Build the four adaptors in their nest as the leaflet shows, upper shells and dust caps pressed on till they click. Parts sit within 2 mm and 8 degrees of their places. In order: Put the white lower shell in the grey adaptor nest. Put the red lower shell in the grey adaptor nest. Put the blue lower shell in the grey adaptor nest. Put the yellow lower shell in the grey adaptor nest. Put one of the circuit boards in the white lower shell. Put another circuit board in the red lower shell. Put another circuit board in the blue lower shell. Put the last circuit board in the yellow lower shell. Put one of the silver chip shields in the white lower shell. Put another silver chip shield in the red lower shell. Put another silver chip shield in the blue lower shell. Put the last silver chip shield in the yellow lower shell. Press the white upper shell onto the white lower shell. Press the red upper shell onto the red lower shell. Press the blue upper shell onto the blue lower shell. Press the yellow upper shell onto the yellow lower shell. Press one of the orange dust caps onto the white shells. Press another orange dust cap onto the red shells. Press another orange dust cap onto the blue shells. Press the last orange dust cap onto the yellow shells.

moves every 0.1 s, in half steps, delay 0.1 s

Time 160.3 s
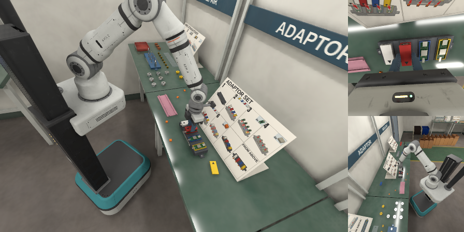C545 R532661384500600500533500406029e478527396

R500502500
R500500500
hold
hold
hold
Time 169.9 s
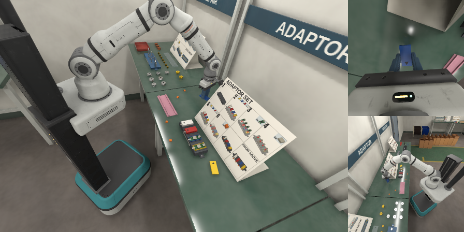C545 R554654445501600501430501429029e486537432

R415478412498460501500
R426484403498458501500
R442492395498456501500
R459496386500454500500
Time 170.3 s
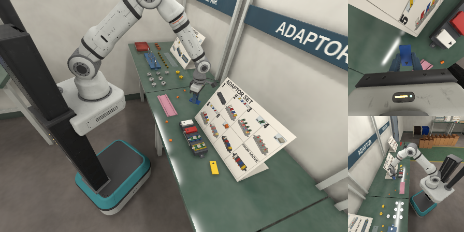C545 R537650426500600501455501411029e476523422

R478504381500452500500
R491510378498452501500
R501516378498452501500
R509518379497452500500
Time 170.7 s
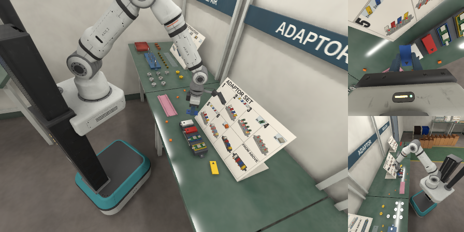C545 R533652398500600501492501400029e474521405

R512518385499452498500
R514520393499452498500
R513524415498460501500
R509528438498470501500
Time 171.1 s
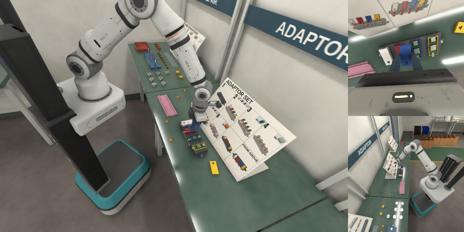C545 R535655378500600501522501402029e476525395

R506528467499482498500
R503524485499492498500
R499518496
R500510500
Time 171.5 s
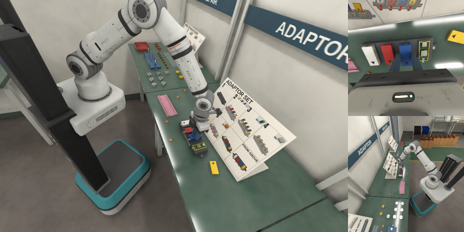C545 R536661371500600500533500406029e479530390

hold
hold
R500500500
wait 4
R500504500
R500506500
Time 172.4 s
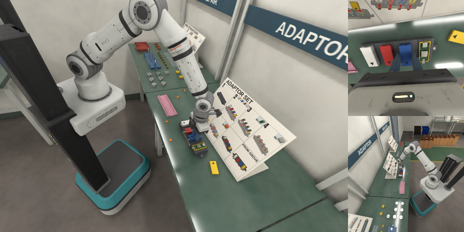C545 R536662371500600500533500406029e480531389

R502508499
R500508500
R498506501
R500504503
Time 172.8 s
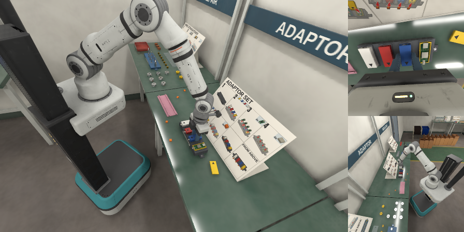C545 R536664371500600500533500406029e481532389

R498506501
R499508498
R499510498
R500510500500500500500
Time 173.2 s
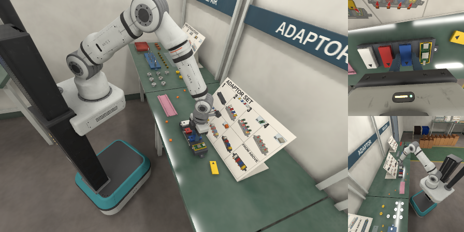C545 R536664371500600500533500406029e481532389

R500506500
R500500500498500501500
R501496502496500511500
R503494500494500518500
R503494500494500515500
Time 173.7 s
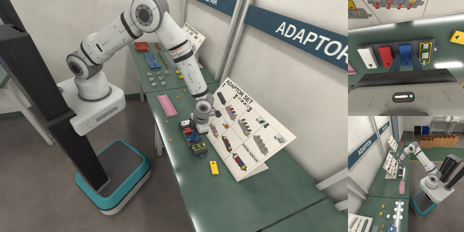C545 R536664371497600499533500406029e481533390

R501496502498500507500
hold
hold
R500500500
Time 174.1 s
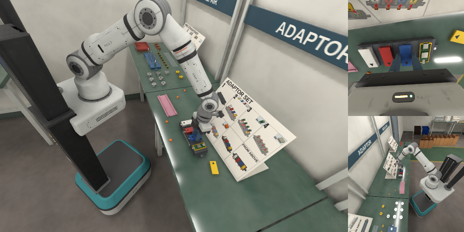C545 R537663371490599497533500406029e483534391

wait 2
R500502500502500493500
R499504498506500488500
R497504500506500485500
R497504500504500489514
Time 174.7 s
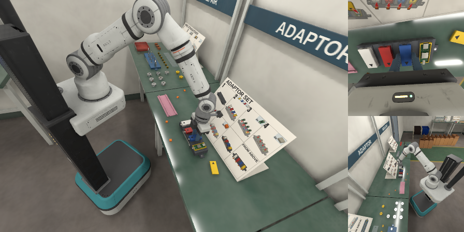C545 R537664371496600499533500406029e482533390

R497502500502500493508
hold
hold
hold
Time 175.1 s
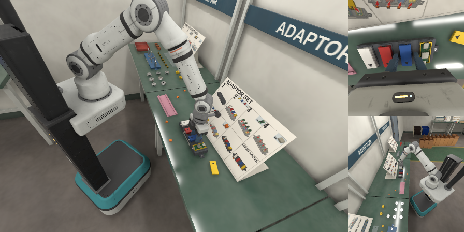C545 R536664371500600500533500406038e481532389

hold
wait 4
R502484499
R503470495500508500509
R511460478500530500500
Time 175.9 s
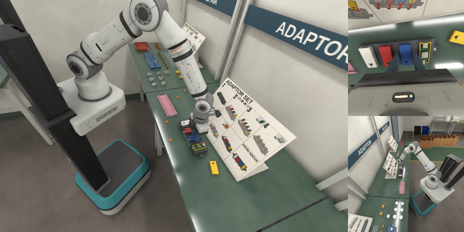C545 R537662371500600500533500405037e480531389

R521462459500556500500
R533470442501580502500
R537482434501594502500
R540494432500600500500
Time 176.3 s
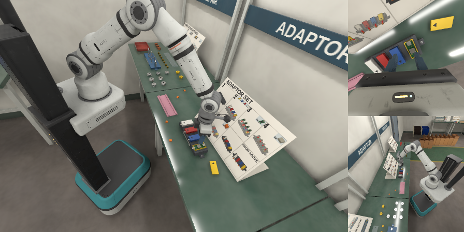C545 R541655362500600501488501401046e478530386

R537502431500600500500
R537510431500600500500
R538518430500600500500
R537526434500596500500
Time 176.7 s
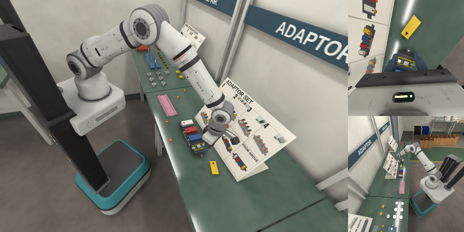C545 R549656347500600501424500435046e481538379

R534532441500588500500
R526540453500570500500
R519544466500552500500
R510538481499530498500
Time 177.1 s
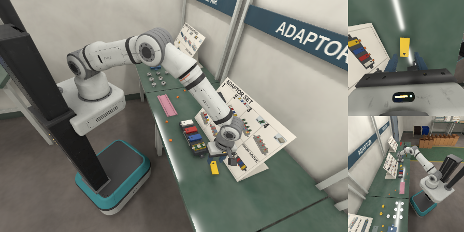C545 R555663336500600501401500487046e486552372

R505530493
R502520499
R500510500500500500500
R500504500
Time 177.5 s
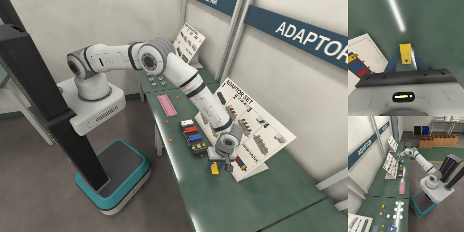C545 R556669335500600501400500496046e488558370

hold
hold
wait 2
R500504500
R500510503500500500495
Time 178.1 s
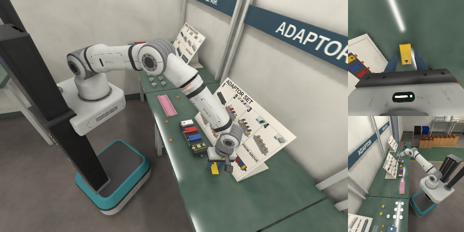C545 R556669335500600501400500496046e488559370

R500512503
R498510501
R500506500
hold
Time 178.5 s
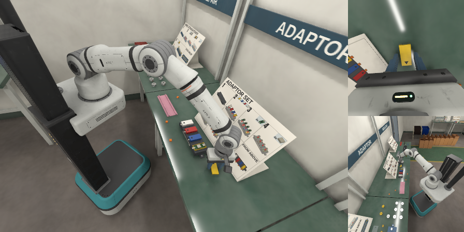C545 R556672335500600501400500496041e488560370

hold
R500498500500500500496
hold
hold
hold
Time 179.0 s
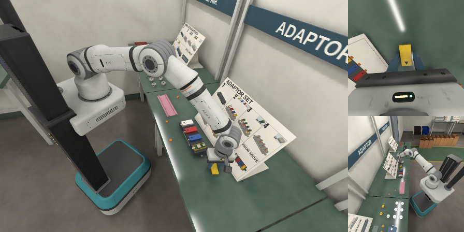C545 R556672335500600501400500496037e488560370

R500500500500500500463
hold
hold
hold
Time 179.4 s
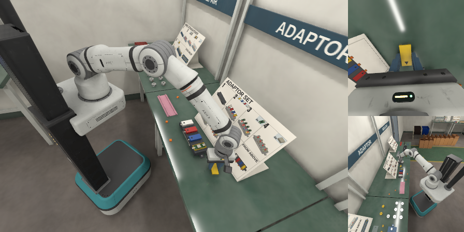C545 R556672335500600501400500496030e488560370

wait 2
R498486501
R497468503500494500500
R492448512500474500500
R485440523500450500500
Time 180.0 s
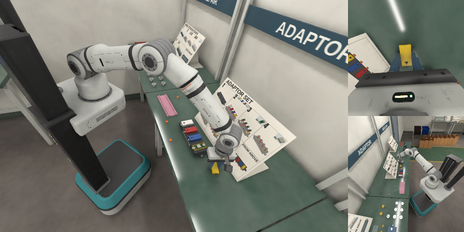C545 R555667335500600501400500492029e487555371

R479442535500426500500
R473452543498410501500
R471466544498402501500
R470474542500400500500
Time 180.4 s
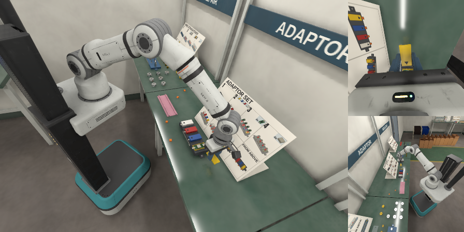C545 R551656343500600500420500440029e482542376

R471484544501400502500
R471492544501400502500
R471502544500404500500
R472510541500408500500
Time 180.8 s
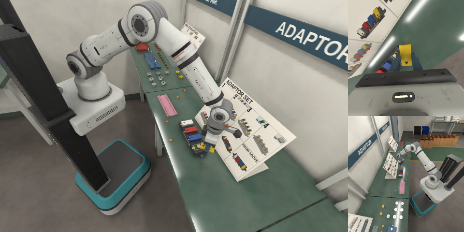C545 R546654350500600500472500404029e480536380

R477520535500424500500
R482530525500442500500
R490530513500466500500
R497526505500486500500
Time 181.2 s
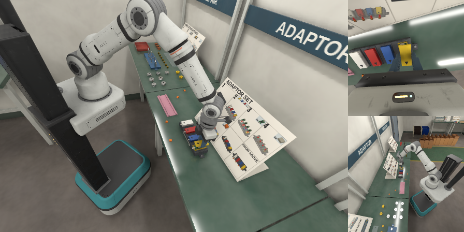C545 R541658358500600500527500404029e479533383

R500518503
R500510500
R500502500
hold
